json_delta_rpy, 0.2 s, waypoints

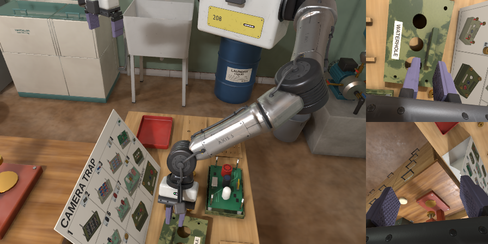R 410 -300 472, 0 0 -100, 0 100 0, 94. L 664 153 143, 36 15 -92, 37 -93 0, 23. Base. Camera 1013 372 803, -67 -40 -63, -55 84 4

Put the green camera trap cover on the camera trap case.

{"right": {"position": {"x": -0.3, "y": 0.0, "z": -0.2}}, "left": {"position": {"x": 14.8, "y": -5.7, "z": -8.1}, "rotation": {"roll": 0.6, "pitch": -1.5, "yaw": -0.5}}, "base": {"forward": -0.2, "left": -0.2, "turn_left": 0.0}}
